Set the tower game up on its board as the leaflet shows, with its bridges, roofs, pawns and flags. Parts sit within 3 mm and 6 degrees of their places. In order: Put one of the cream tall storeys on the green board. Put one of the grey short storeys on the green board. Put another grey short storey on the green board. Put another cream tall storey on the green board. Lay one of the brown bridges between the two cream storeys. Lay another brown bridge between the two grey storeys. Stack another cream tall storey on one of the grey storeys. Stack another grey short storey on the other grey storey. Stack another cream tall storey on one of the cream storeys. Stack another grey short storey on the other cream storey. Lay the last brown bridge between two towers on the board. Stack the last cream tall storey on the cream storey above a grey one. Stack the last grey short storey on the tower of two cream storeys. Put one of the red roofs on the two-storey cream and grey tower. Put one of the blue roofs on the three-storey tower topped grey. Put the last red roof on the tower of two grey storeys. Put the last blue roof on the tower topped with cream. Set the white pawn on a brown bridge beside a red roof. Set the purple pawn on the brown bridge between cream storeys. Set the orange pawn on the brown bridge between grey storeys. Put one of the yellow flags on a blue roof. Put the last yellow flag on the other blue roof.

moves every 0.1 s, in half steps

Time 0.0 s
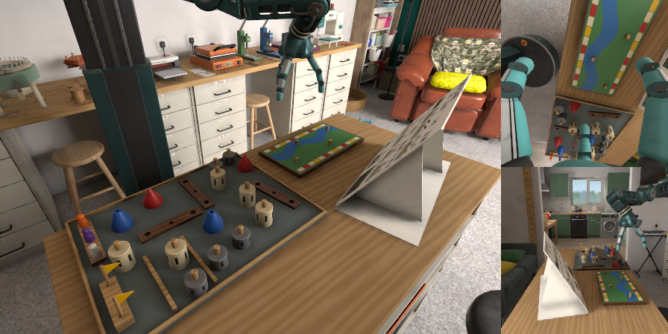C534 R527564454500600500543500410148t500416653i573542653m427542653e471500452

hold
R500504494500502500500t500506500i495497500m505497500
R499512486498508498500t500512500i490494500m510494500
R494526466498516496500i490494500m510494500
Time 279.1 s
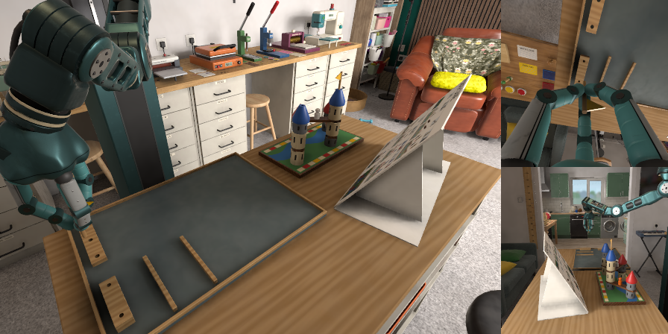C534 R432567320500600500592500539002t500491653i507504652m491505652e434526389

R500462500e500462500
R500468500e500464502
R500478500e500470502
hold
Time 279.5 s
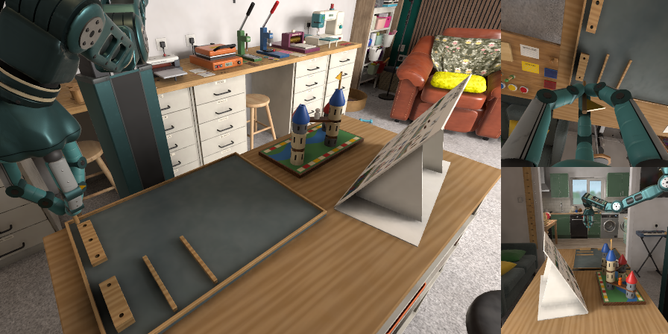C534 R432560320500600500592500539002t500491653i507504652m491505652e434518389

hold
hold
hold
hold
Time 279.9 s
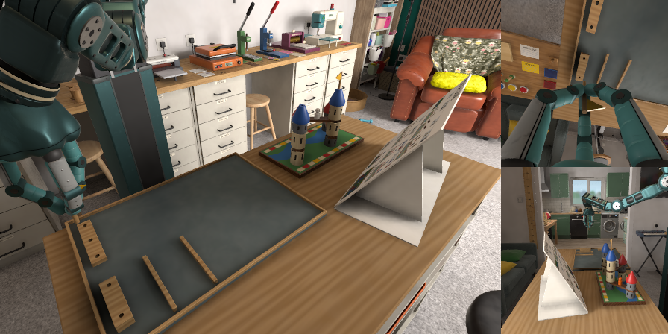C534 R432560320500600500592500539002t500491653i507504652m491505652e434518389

R518502497492504494500
R540508494483512487500
R564512491477518479500
R583510486471524471500
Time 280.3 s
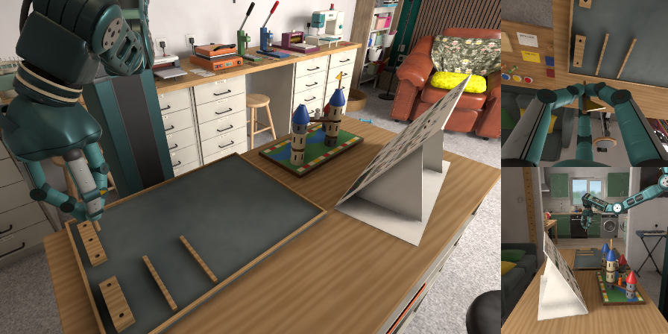C534 R442562318511598486595494531002t500491653i507504652m491505652e436522392

R606508489464534460500
R622502492460542450500
R624492500461544444500t500508496i492495496m508495495
R619482508465546442500i491494495m509494495
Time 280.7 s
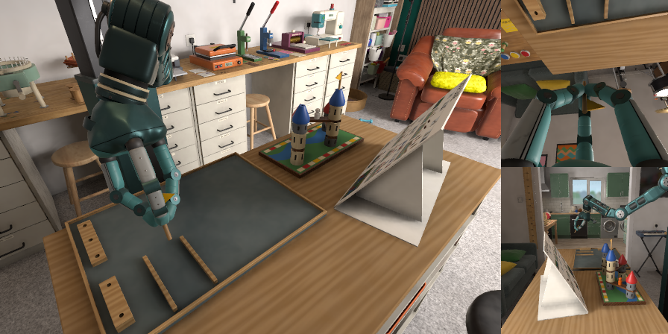C534 R468561316535581453593464507002t500492653i508504653m491505652e442532400

R607474517473548439500t500509495i490493494m510494494
R599470525479550437500i489493494m510493494
R590468534487550435500i491494495m509494495
R580466540493550434500t500509495i490493494m510493494
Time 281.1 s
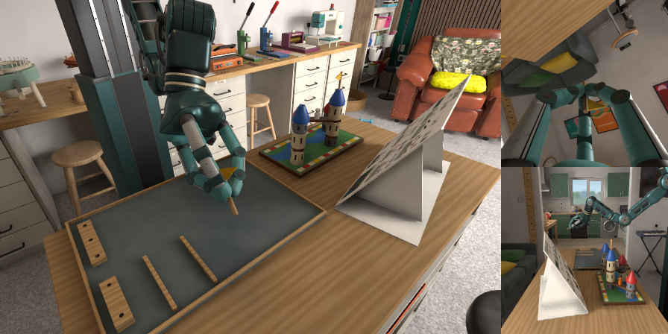C534 R489554321544554428565425484001t500492652i507504653m491505652e447540410

R568468547499550434500t500508496i491494495m509494495
R563474555507550436500t500509495i489493493m511493493
R555482561515550437500t500508496i490494494m509494494
R551488568521550439500t500509495i489493493m511493493
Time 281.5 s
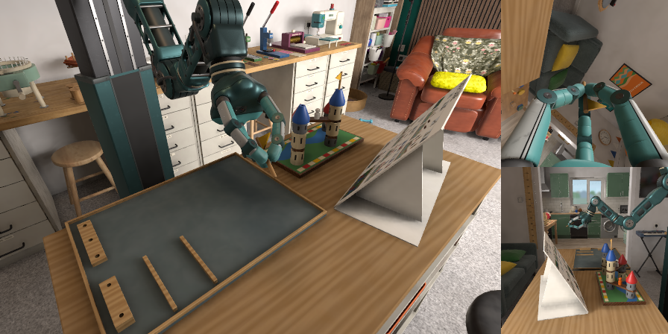C534 R502549333535540415514408463001t500492652i507504653m491505652e451546418

R548496576529552441500m510494494
R544504584537550444500
R544510592544550450500
R545514600548548454500
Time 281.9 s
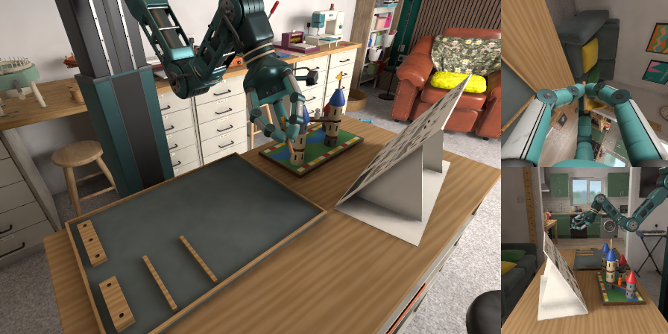C534 R512550352521553418462427443001t500492652i507504653m491505652e456548425

R543518610554548459500
R542520618559546467500
R542516622559542475500
R540514624559538481500
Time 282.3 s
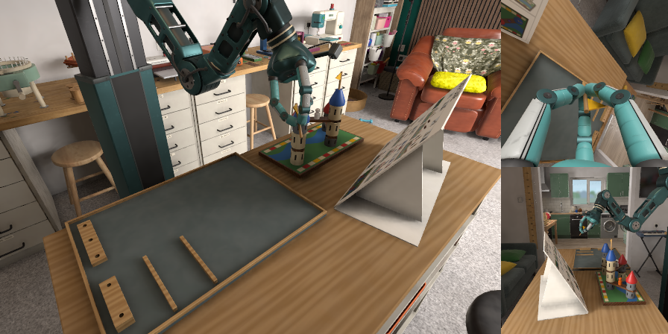C534 R521555379512579440430464438001t500492652i507504653m491505652e462547431

R538506624559536487500
R534500625558534493500
R530492625556530499500
R524486621556528503500
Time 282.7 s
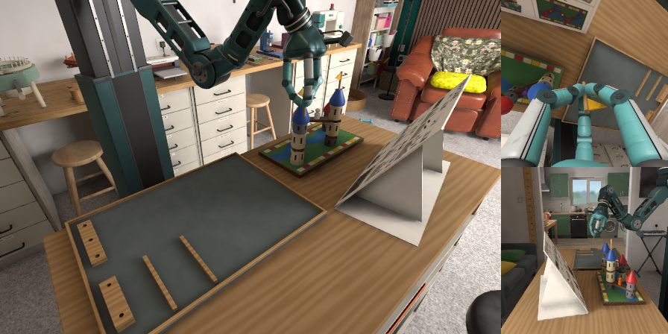C534 R527555403506595471416489446001t500492652i507504653m491505652e468544435

R519482609550524508500
R514482591540520508500
R507496556524512505500
R501510520510506502500t500505498i492496496m508496496
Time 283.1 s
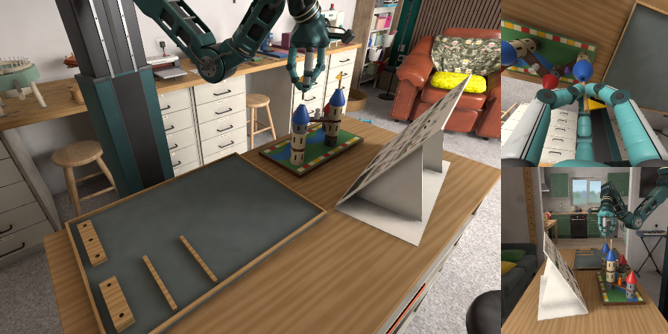C534 R530553424499600500409499457001t500492652i507504653m491505652e473541437

R500514504
R500510500
Rt500506497
hold
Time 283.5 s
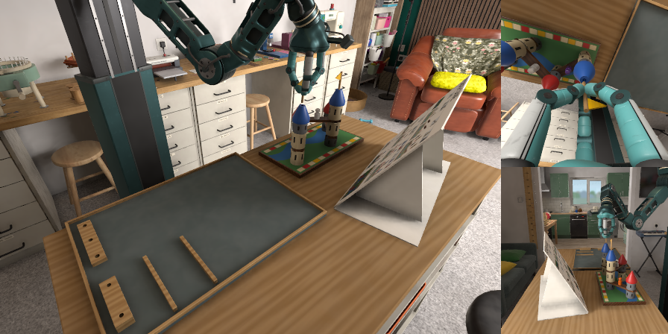C534 R530555424499600500409499458002t500492652i508504653m491505652e472542438

hold
R500500498498504500500
R500502498496506498500
R500504500496504498500
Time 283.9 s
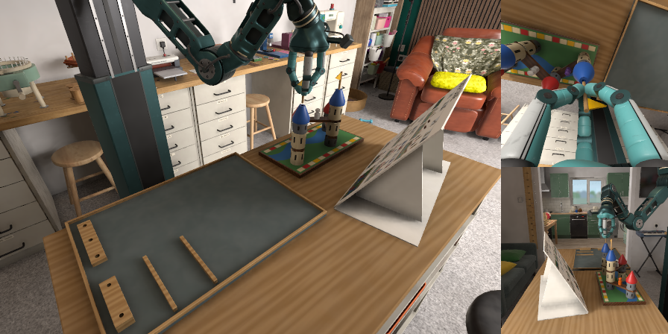C534 R530555424500600498408499460002t500492652i508504653m491505652e472543438

R500504500498502500500
hold
hold
hold
R500502500
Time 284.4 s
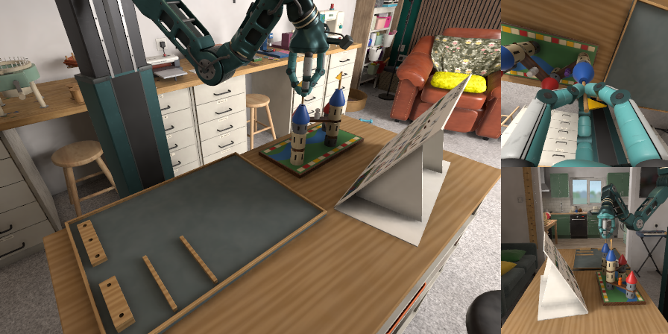C534 R530555424499600498408499461002t500492652i508504653m491505652e472543439

R500506500i491495495m508496496
R500510500498500500500
R500510500
R500508500
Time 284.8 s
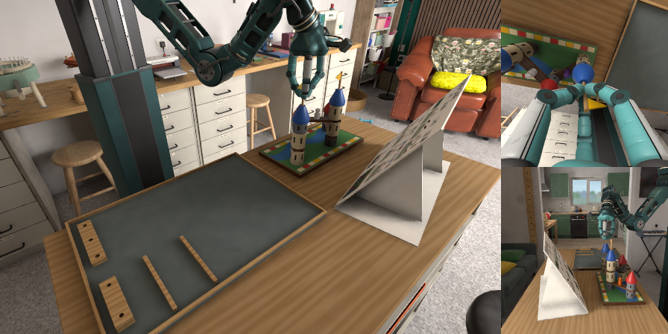C534 R530557424499600497408498461002t500492652i508504653m491505652e471544439

R500508500
R500510500
R500510500
R500510500
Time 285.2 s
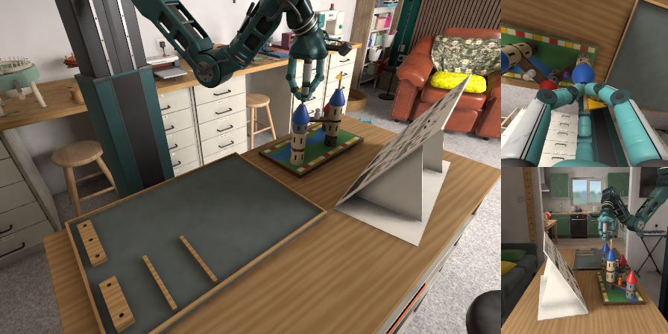C534 R530559424499600497408498461002t500492652i508504653m491505652e470545440

R500510500
R500510500
R500510500
R500510500
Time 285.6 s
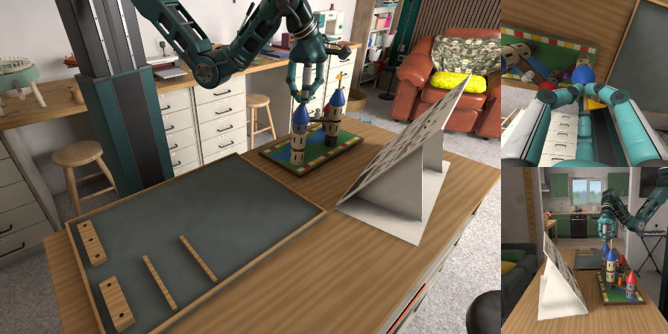C534 R530561424500600497408498461002t500492652i507504653m491505652e469546440

R500500500i490495494m510496495
Rt500506497i489495494m510495495
Ri489495494m510495495
Ri489495494m510495494
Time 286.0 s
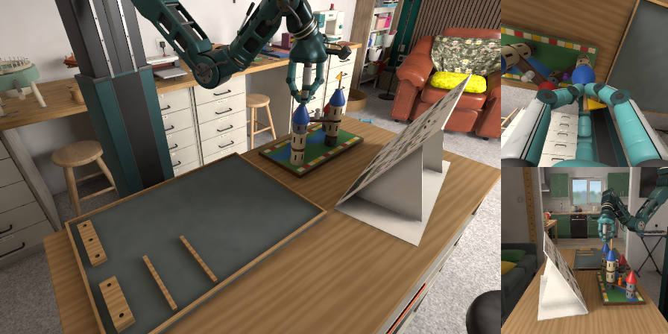C534 R530561424499600497408498461001t500492652i507504653m491505652e469546440

Ri489495494m510496494
Ri489495494m510496494
Ri491496494m509496495
Rt500502499i496498498m504498498
Rt500499500i501500500m500500501
Rm499501500
Rt500498500i502501500m498501500
Rt500498500i502501500
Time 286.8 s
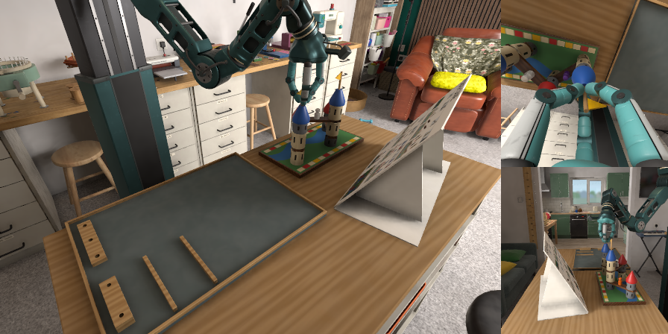C534 R530561424499600497408498461005t500490653i509505653m490506652e469546440

Rt500495500i504503500m496502500
Rt500491500i508505500m493504500
Rm494503500
Ri505503500m497502500
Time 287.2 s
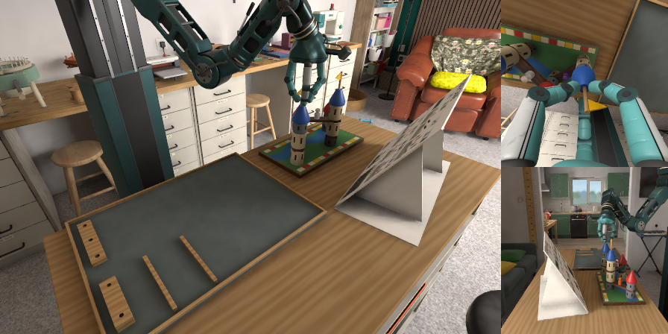C534 R530561424499600497408498461016t500484653i514508653m485508652e469546440

hold
hold
R500498500
R500490500
R500476500500500496500t500498500i501500499m499501500
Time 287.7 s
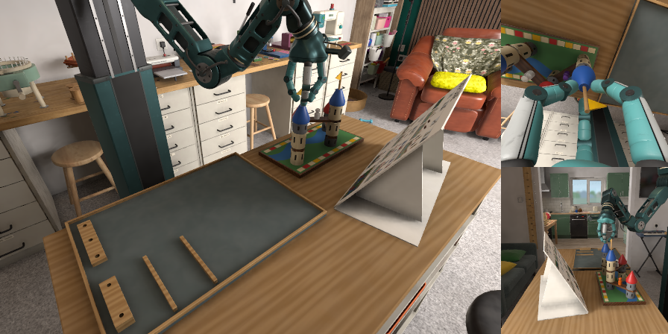C534 R530560424499600497408498461022t500481653i517510653m483510652e469545440

R498460498498502494500t500493500i506503499m494504500
R494446492498504492500t500488500i510506500m489506500
R480448467498508490500t500484500i515508500m485509500
R465458438497516488500t500487500i512507500
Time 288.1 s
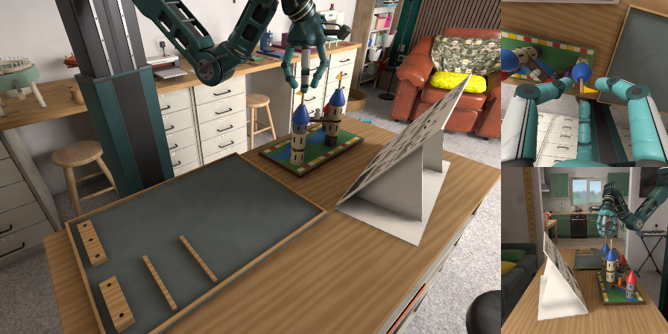C534 R529550421506600495407503464043t500469653i525515653m475515652e471543437

R452478410500524492500
R445494396502528498500
R449512404504526504500
R458526424506520510500
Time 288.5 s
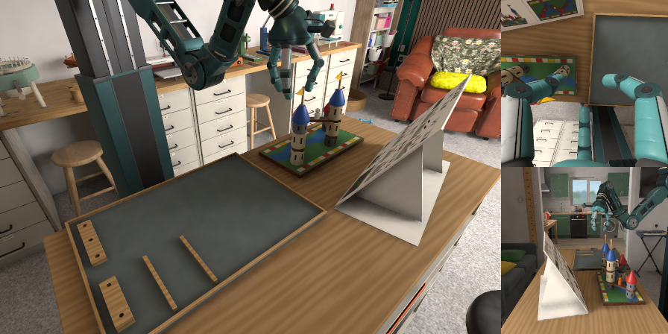C534 R518548401508600495402507482060t500462653i533519652m467519652e464543427

R474528451509512512500
R491520478506506510500
R500512494504502506500
R500508498
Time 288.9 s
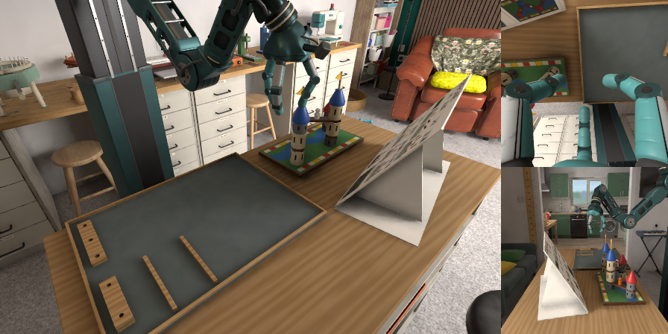C534 R514553394501600500401501488060t500462653i533519652m467519652e462542423

hold
hold
hold
hold
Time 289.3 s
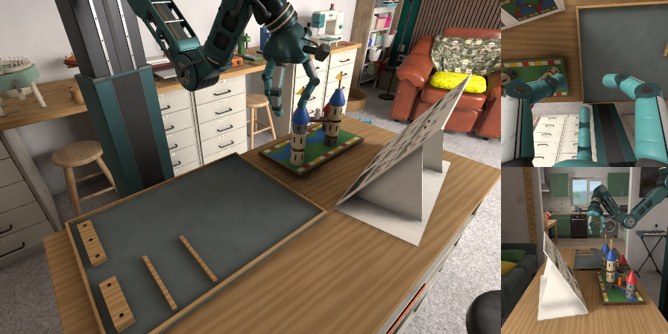C534 R514553394500600501401501488060t500462653i533519652m467519652e462542423

R498492498496502496500
R490484494492504492500
R471474477491508488500
R450468458491516486500
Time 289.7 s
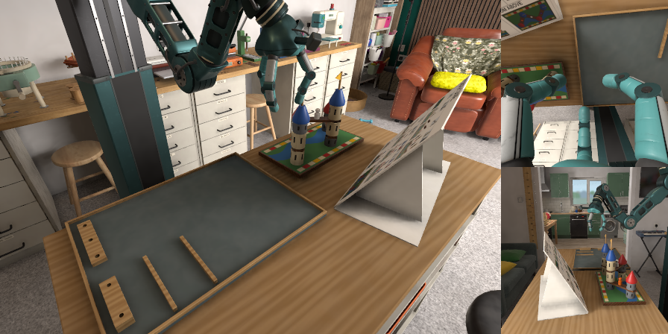C534 R511549390507600495401507492060t500462653i533519652m467519652e460543423

R429468439491522488500
R416474426492526492500
R410482420494528496500
R412490420498528500500
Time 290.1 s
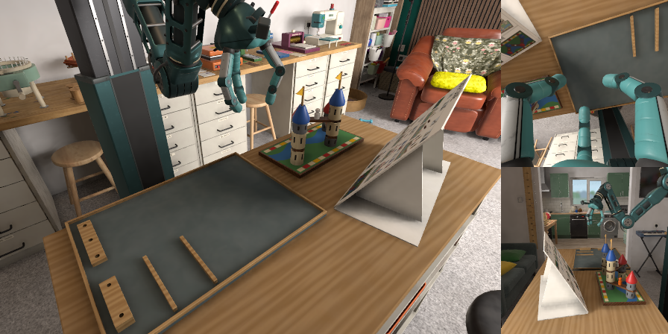C534 R493544374511599488401512511060t500462653i533519652m467519652e450544416

R416500424502528502500
R423508430504526504500
R444516449510518508500
R466520468515512511500
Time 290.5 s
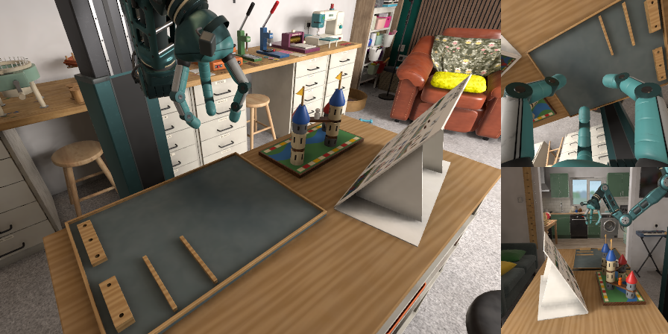C534 R478546361505600493404507528060t500462653i533519652m467519652e442542409

R485516485515506511500
R496510494512502509500
hold
hold
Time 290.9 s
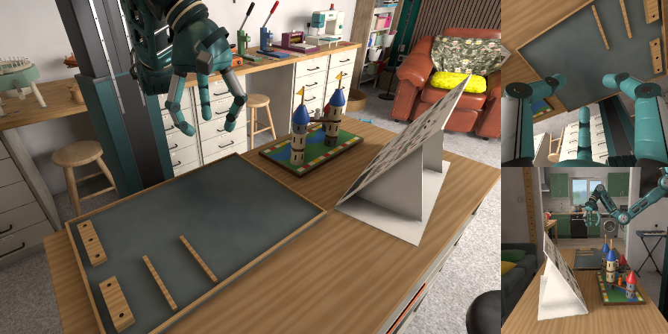C534 R477548360500600500405500530060t500462653i533519652m467519652e442539406

hold
hold
hold
hold
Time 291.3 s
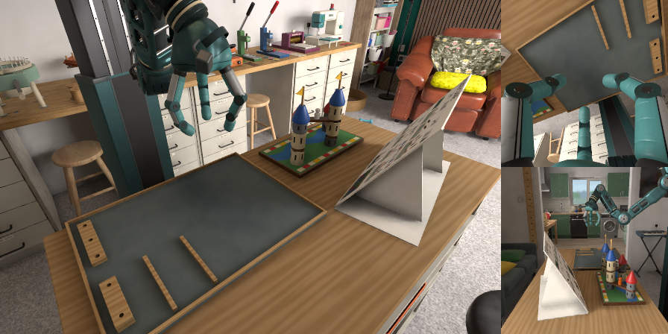C534 R477548360500600500405500530060t500462653i533519652m467519652e442539407

hold
hold
hold
hold
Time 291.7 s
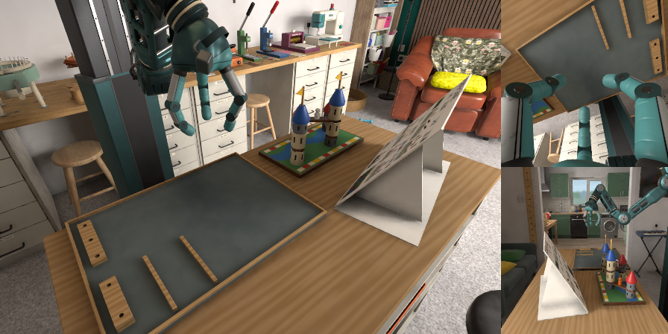C534 R477548360500600500405500530060t500462653i533519652m467519652e442539407

done
